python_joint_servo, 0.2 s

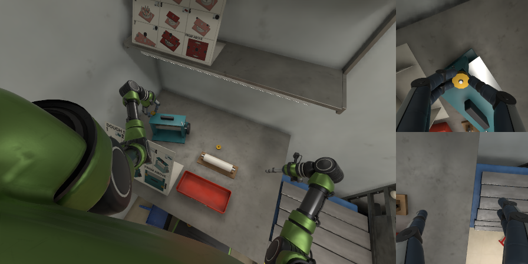R joints 12 6 97 41 -106 74, 518 -238 1003, 17 0 -98, 17 -98 3, 126, tips 0 -75 146, 12 74 147, -12 74 147. L joints 42 28 69 37 -80 114, 559 565 1021, 0 0 -100, 92 -39 0, 20, tips 0 19 144, 12 -17 146, -12 -19 146. Torso joints 816. Base. Head 26 57. Camera 99 33 1808, 48 23 -84, 44 -90 0
right.servo_j([0.215, 0.099, 1.692, 0.708, -1.850, 1.300])
right.gripper.move(0.126)
right.move_thumb(0.000, -0.075, 0.146)
right.move_index(0.012, 0.074, 0.147)
right.move_middle(-0.012, 0.074, 0.147)
left.servo_j([0.735, 0.486, 1.203, 0.638, -1.393, 1.982])
left.gripper.move(0.020)
left.move_thumb(0.000, 0.019, 0.144)
left.move_index(0.012, -0.017, 0.146)
left.move_middle(-0.012, -0.019, 0.146)
torso.move(0.816)
base.move(0.000, 0.000, 0.000)
head.move(0.451, 0.999)

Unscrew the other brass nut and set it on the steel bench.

right.servo_j([0.216, 0.098, 1.693, 0.708, -1.851, 1.299])
left.servo_j([0.721, 0.440, 1.278, 0.564, -1.290, 2.185])
left.gripper.move(0.005)
left.move_thumb(0.000, -0.014, 0.126)
left.move_index(0.012, 0.008, 0.134)
left.move_middle(-0.012, 0.008, 0.133)
head.move(0.448, 0.999)
